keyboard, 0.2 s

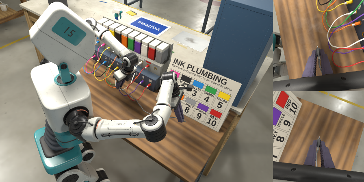R 264 940 795, 34 93 -16, -42 0 -91, 13. L -74 934 1032, -26 93 27, 71 0 70, 13. Base. Camera 1071, 2 69 73, 100 -3 0

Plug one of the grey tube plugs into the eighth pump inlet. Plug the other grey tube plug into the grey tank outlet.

R> a14 r24 w7 q5 x13 L> a1 r27 w5 e7 x13
